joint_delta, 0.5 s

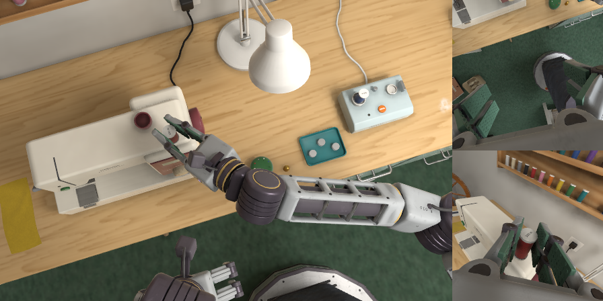R joints 78 1 -67 78 -152 53 45, 721 243 396, 77 54 -34, 57 -82 -1, 25. L joints -9 133 37 110 137 -94 39, 430 270 482, 0 0 -100, 0 -100 0, 112. Torso joints 304. Camera 495 183 1201, 19 -4 -98, -29 -96 -2

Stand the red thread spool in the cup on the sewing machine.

R517427494355515428460490
